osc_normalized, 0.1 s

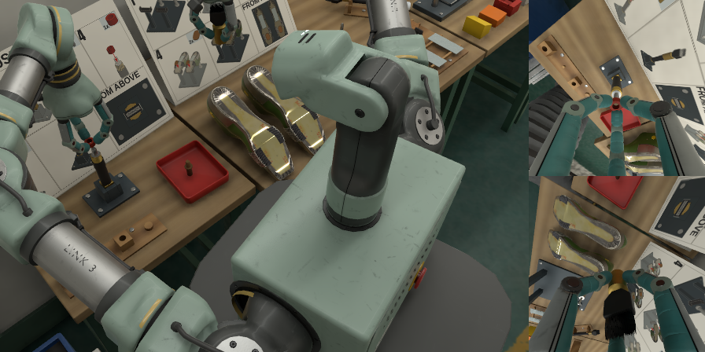R 495 -345 240, 0 0 -100, 96 -28 1, 21, tips 0 -16 147, 15 9 146, -18 10 147. L 556 -15 176, -1 0 -100, 97 -23 -1, 14, tips 0 14 146, 14 -8 146, -12 -7 146. Base. Camera -93 349 895, 36 -51 -78, -83 -56 -1

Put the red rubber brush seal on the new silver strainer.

[0.000, 0.000, 0.000, 0.000, 0.000, 0.000, 0.92, 0.000, 0.000, 0.000, 0.000, 0.000, 0.000, 0.000, 0.000, 0.000, 0.000, -0.002, -0.003, 0.000, 0.000, 0.000, 1.00, 0.000, 0.000, 0.000, 0.000, 0.000, 0.000, 0.000, 0.000, 0.000, 0.000, 0.000, 0.000]
